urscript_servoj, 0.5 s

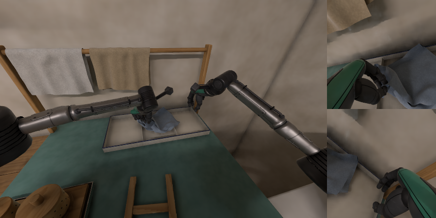R joints 66 44 -43 92 51 -71 21, 641 -217 108, 12 3 -99, 97 22 13, 31, tips 15 24 125, 24 70 126, 7 69 125, -10 41 66, -21 39 60. L joints 95 21 -91 89 49 -87 105, 599 21 62, 11 -14 -98, -85 -53 -2, 0, tips 16 -40 123, 23 -53 125, 6 -54 124, -10 -43 56, -22 -42 51. Torso joints 241. Base. Head -6 26. Camera 149 -9 423, 83 -9 -55, -10 -100 1
servoj([1.1543, 0.7673, -0.7534, 1.6054, 0.8988, -1.2465, 0.3617]) # right
rq_move(174) # right
set_thumb([0.015, 0.024, 0.125]) # right
set_index([0.024, 0.070, 0.126]) # right
set_middle([0.007, 0.069, 0.125]) # right
set_ring([-0.010, 0.041, 0.066]) # right
set_little([-0.021, 0.039, 0.060]) # right
servoj([1.6664, 0.3690, -1.5877, 1.5553, 0.8511, -1.5114, 1.8335]) # left
rq_move(255) # left
set_thumb([0.016, -0.040, 0.123]) # left
set_index([0.023, -0.053, 0.125]) # left
set_middle([0.006, -0.054, 0.124]) # left
set_ring([-0.010, -0.043, 0.056]) # left
set_little([-0.022, -0.042, 0.051]) # left
set_torso([0.241])
set_base([0.000, 0.000, 0.0000])
set_head([-0.0983, 0.4495])

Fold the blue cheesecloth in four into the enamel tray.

servoj([1.1664, 0.7473, -0.7649, 1.6202, 0.8905, -1.2948, 0.3973]) # right
rq_move(173) # right
set_thumb([0.015, 0.024, 0.124]) # right
set_index([0.024, 0.069, 0.126]) # right
set_middle([0.006, 0.070, 0.125]) # right
set_little([-0.022, 0.039, 0.059]) # right
servoj([1.6851, 0.5631, -1.5239, 1.6966, 0.9451, -1.3186, 1.5035]) # left
set_thumb([0.017, -0.049, 0.119]) # left
set_index([0.022, -0.048, 0.123]) # left
set_middle([0.005, -0.050, 0.122]) # left
